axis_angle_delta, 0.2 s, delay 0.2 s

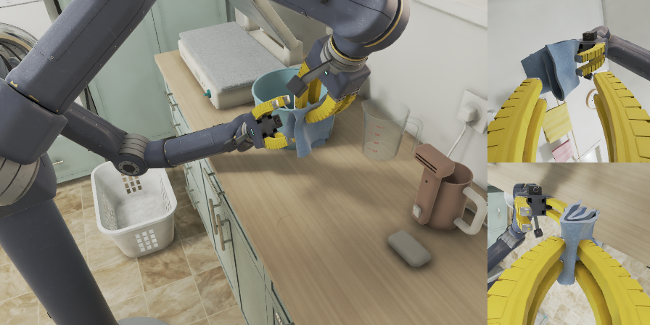R 576 -368 334, -1 48 -88, 3 -88 -48, 8. L 582 -283 264, 3 -81 58, -2 58 81, 61. Camera 161 -880 740, 36 69 -63, 86 -51 -7

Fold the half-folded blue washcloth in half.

right position: 0.0 0.0 0.0; rotation: 0.17 -0.58 0.80 0.1; gripper: 0.6
left position: 0.0 0.0 0.0; gripper: 6.0
